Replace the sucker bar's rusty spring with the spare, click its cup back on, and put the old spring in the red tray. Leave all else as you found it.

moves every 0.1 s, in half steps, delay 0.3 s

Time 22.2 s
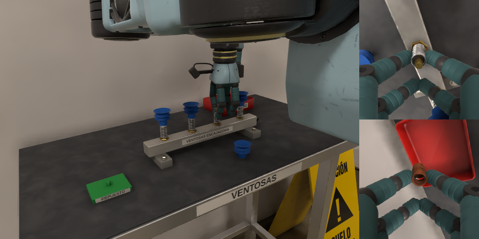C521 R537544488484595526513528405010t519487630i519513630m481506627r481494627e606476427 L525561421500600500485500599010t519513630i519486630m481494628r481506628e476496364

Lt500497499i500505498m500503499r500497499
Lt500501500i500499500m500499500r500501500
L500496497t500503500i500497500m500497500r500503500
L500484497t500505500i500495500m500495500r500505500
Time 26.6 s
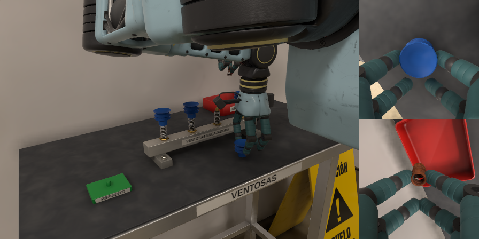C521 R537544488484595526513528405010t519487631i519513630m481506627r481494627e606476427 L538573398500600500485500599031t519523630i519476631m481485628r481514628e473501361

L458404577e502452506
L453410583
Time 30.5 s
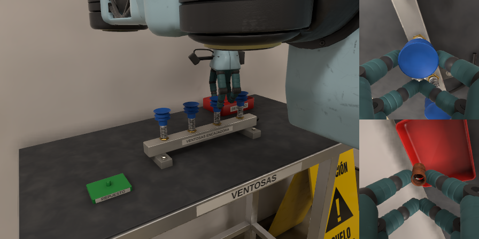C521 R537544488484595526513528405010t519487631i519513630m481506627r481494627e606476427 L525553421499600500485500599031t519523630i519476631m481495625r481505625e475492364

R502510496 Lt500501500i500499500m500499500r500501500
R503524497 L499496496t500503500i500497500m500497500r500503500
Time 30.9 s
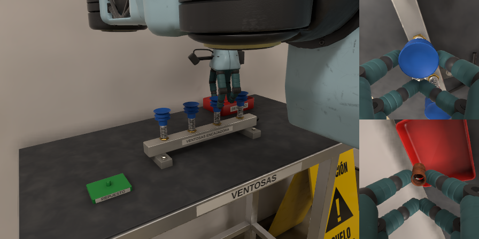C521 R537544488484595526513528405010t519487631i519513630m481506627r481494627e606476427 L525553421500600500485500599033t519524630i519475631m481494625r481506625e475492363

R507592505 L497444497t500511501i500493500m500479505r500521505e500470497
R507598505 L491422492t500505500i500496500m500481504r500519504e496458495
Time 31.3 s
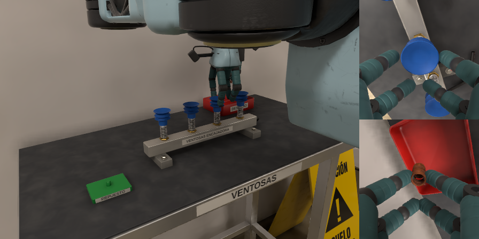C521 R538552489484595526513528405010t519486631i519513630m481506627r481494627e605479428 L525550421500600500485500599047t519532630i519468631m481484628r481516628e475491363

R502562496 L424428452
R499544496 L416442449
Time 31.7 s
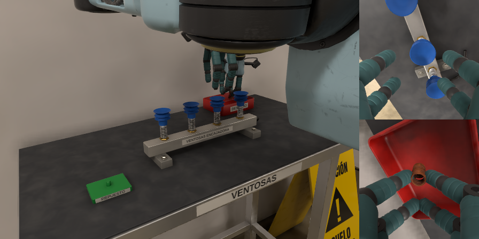C521 R539567490484595526513528405010t519486631i519513630m481506627r481494627e603487428 L520537418500600501485499599051t519533631i519466631m481469631r481531631e471485360

L469484479
Lm500499500
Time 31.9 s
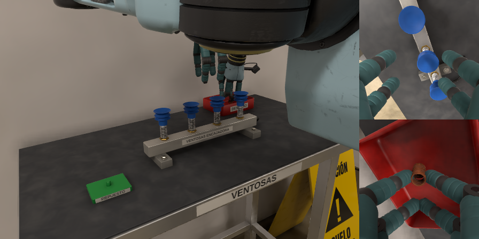C521 R539571489484595526513528405010t519486631i519513630m481506627r481494627e602490428 L513532414500600501485499599050t519533631i519467631m481468631r481532631e466483356

hold
hold
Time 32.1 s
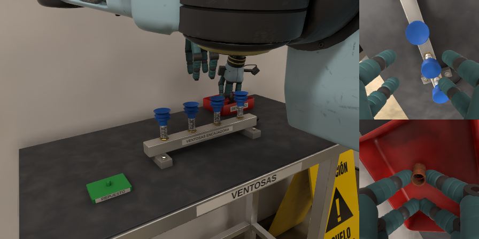C521 R538572489484595526513528405010t519486631i519513630m481506627r481494627e602491428 L509530412500600501485499599050t519533631i519467631m481468631r481532631e462482352

hold
R500496497t500506498i500491496m500495498r500505498
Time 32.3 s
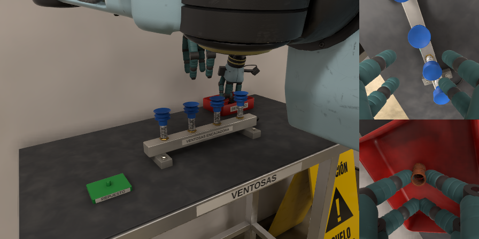C521 R539572489484595526513528405010t519486631i519513630m481506627r481494627e602491428 L508530411500600500485500599050t519533631i519467631m481468631r481532631e461482351

Rt500499500i500500501m500499500r500499500
Rt500498500i500502500m500502500r500498500
R500494497t500496500i500504500m500504500r500496500
R502482496t500494500i500506500m500508501r500493501
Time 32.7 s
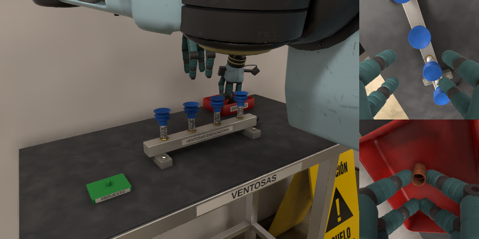C521 R539572489484595526513528405011t519486631i519513630m481506627r481494627e602491428 L508530411500600500485500599050t519533631i519467631m481467631r481532631e461482351

R502466496i500506500m500510502r500491502
R502436496i500504501m500510503r500491503
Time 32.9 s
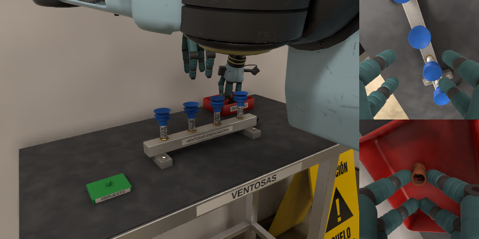C521 R538572489484595526513528405014t519484631i519515631m481507628r481492628e602491428 L508530411500600500485500599050t519533631i519467631m481467631r481532631e461482351

R503406492i500502500r500493502
R513390475m500505502r500495502
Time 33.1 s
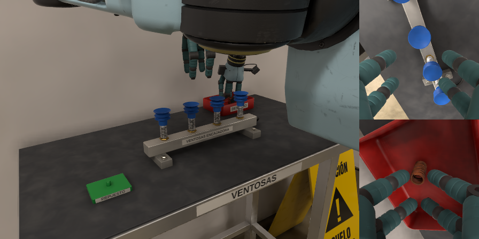C521 R538571489484595526513529405021t519481631i519518631m481511628r481489628e602490428 L508530411500600500485500599050t519533631i519467631m481467631r481532631e461482351

R527386455
R540394433
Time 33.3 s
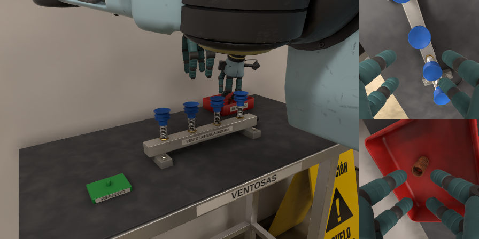C521 R538566489484595527513529405025t519479631i519521631m481517630r481483630e603488428 L508530411500600500485500599050t519533631i519467631m481467631r481532631e461482351

R546404422r500499500e584440487
R542424429r500499500e576460487
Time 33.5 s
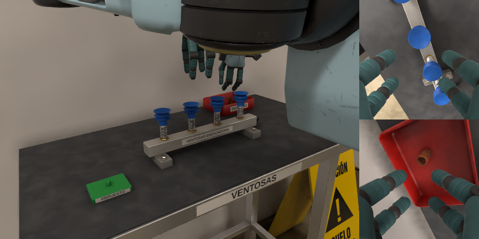C521 R539557488484595527513529405026t519479631i519521631m481520631r481481631e606483428 L508530411500600500485500599050t519533631i519467631m481467631r481532631e461482351

R532446445
R518468466499500498500
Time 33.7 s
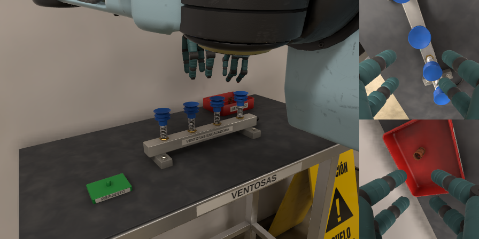C521 R543548483484595527513529405026t519479631i519521631m481520631r481480631e612477427 L508530411500600500485500599050t519533631i519467631m481467631r481532631e461482351

hold
hold
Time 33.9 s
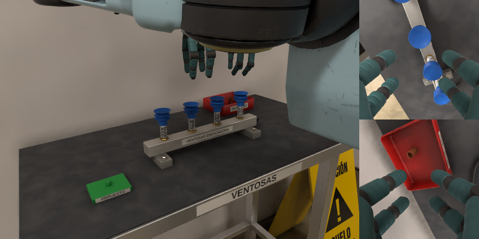C521 R546542477483595527513530405026t519479631i519521631m481520631r481479631e619472426 L508530411500600500485500599050t519533631i519467631m481467631r481532631e461482351

hold
hold
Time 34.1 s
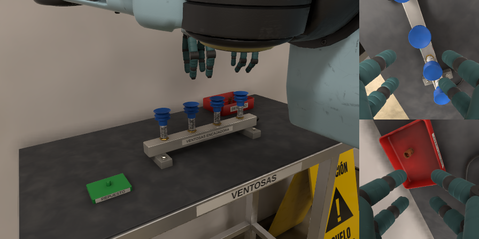C521 R547540475484595527513529405026t519479631i519521631m481520631r481479631e623471425 L508530411500600500485500599050t519533631i519467631m481467631r481532631e461482351

hold
hold
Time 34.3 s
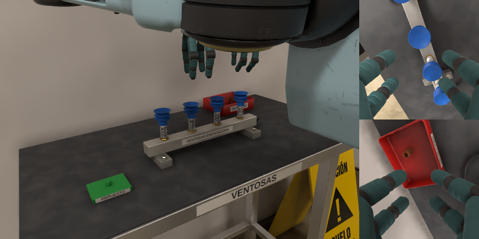C521 R547540474484595527513529405026t519479631i519521631m481520631r481479631e623471425 L508530411500600500485500599050t519533631i519467631m481467631r481532631e461482351

hold
hold
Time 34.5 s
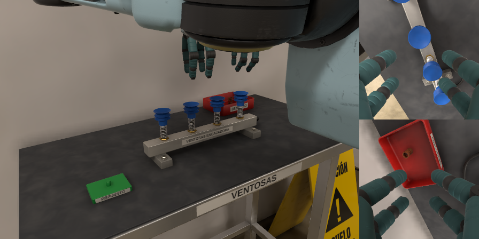C521 R547539474484595527513529405026t519479631i519521631m481520631r481479631e623470425 L508530411500600500485500599050t519533631i519467631m481467631r481532631e461482351

hold
hold
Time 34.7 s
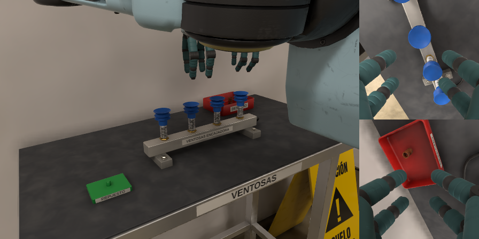C521 R547539474484595527513529405026t519479631i519521631m481520631r481479631e623470425 L508530411500600500485500599050t519533631i519467631m481467631r481532631e461482351

hold
hold
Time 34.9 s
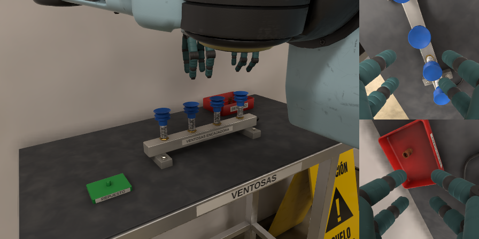C521 R547539474484595527513529405026t519479631i519521631m481520631r481479631e623470425 L508530411500600500485500599050t519533631i519467631m481467631r481532631e461482351

done
